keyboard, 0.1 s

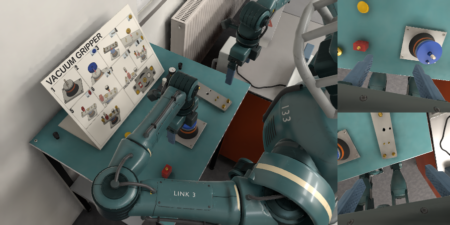R 233 700 651, 0 100 0, 59 0 81, 110. L 40 758 455, 0 100 0, 58 0 82, 74. Base. Camera 892, 1 82 57, 100 -1 0

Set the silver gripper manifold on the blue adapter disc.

L> a2 r1 s3 q1
